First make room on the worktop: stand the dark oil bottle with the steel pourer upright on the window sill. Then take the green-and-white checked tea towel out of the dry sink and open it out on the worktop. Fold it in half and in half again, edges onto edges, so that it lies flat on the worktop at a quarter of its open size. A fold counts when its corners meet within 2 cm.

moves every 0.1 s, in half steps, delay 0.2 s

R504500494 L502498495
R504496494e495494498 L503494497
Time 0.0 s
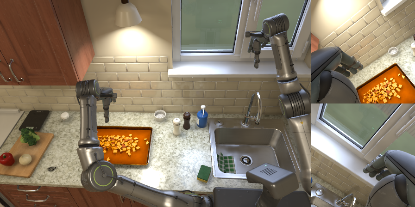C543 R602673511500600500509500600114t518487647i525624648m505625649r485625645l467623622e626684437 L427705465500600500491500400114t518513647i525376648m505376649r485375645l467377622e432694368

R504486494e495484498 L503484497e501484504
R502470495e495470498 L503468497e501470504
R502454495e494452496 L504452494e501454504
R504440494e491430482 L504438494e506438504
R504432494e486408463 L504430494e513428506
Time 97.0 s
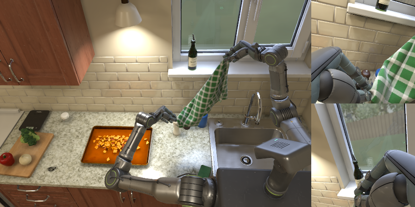C543 R573682523426565519504476597000t517545649i526561650m504558650r485558644l467560630e639733465 L501771506572569507510500401000t517452649i526438650m504443649r485443645l467441629e427771407

R495592510516460479500 L424484447488494509500
R496592512516460479500 L425484449484500508500
R496594512516460479500 L425484449478504509500
R496598512517462478500 L426484451473506508500
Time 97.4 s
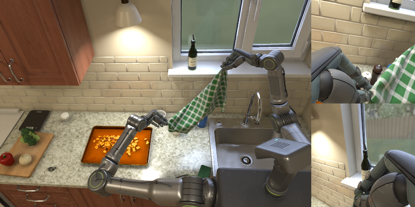C543 R572698525432573509479469593000t517545649i526561650m504558649r485558644l467560630e641742464 L488769497568573506515494401000t517452649i526438650m504443649r485443645l467441629e415752394

R496604512517462478500 L429484454471508509500
R494612513519464478500 L434484457471508509500
R494620511520466480500 L442484460470506511500
R494628511520468480500 L452486463472504515500
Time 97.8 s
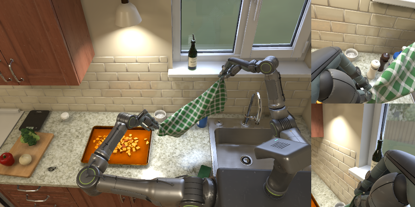C543 R571716528441581502455465582000t517545649i526561650m504558649r485558644l467560630e641751462 L476767490565576492512480403000t517452649i526438650m504443649r485443645l467441629e411735389

R494632511521470481500 L459486464474502516500
R494632511521470481500 L464488467475500518500
R494632511521470481500 L464488469476498520500
R495622510521474483500 L468490472477498519500
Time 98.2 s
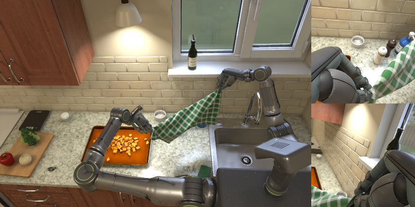C543 R570738530450587502437462568000t517545649i526561650m504558649r485558644l467560630e639762458 L468765484558579479513466407000t517451649i526438650m504443649r485443645l467441629e411728389

R495608508518476487500 L471490475481498518500
R498584505515482488500 L479492478486498514500
R499560503510486492500 L485494482489498511500
R500532500
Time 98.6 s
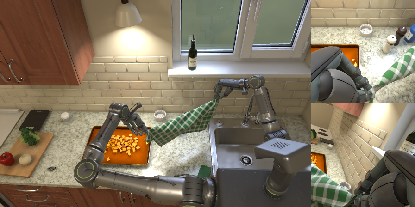C543 R569757532457590505425462554000t517545649i526561650m504558649r485558644l467560630e637769455 L462764480550581471518457411000t517451648i526438650m504443649r485443645l467441629e411727391

L497496493
hold
hold
R503498497
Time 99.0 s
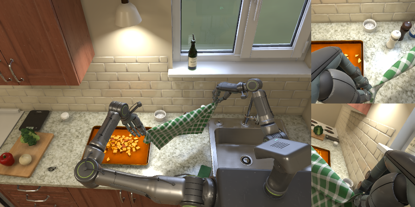C543 R569762533459591506423462551000t517545649i526561650m504558649r485558644l467560630e636771454 L461764479548582469520455413000t517451648i526438650m504443649r485443645l467441629e412727392

hold
hold
hold
L502498493
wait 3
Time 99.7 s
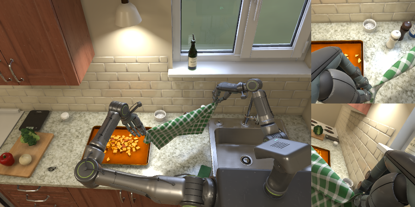C543 R569762533459591506423462551000t517545649i526561650m504558649r485558644l467560630e636771454 L461764479548582469520455413000t517451648i526438650m504443649r485443645l467441629e412727392

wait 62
R502504493502500499500 L507508485496500501500
R500514489501498497500 L515518471493502505500
R496526484501496497500 L526536451486504508500
R495536481501494497500 L533550436481504512500
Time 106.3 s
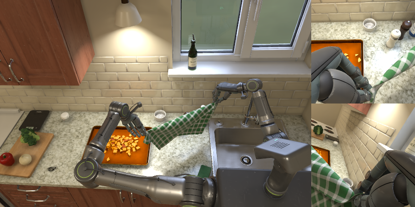C543 R569763532459591506422462551000t517545649i526561650m504558649r485558644l467560630e636772453 L461766477548582468520454413000t517451648i526438650m504443649r485443645l467441629e411727391

R493544477501494497500 L542562424476504516500
R493550475500492496500 L543568417475502518500
R492552473500492496500 L545568415476500522500
R492552473500492496500 L545570415480498525500
